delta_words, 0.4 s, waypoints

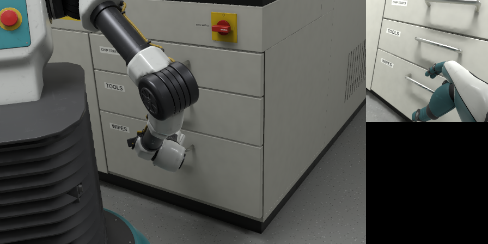R -108 670 1310, -27 73 63, 26 -57 78, 85, tips 15 -4 124, 23 94 126, 6 98 125, -10 40 66, -21 39 60. Camera 1030, -2 41 91, 100 6 0

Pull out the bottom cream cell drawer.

R right 11 down 4 away 16 tipaway 0 close 35t500520500i501483500m500481500r500500500l500500500
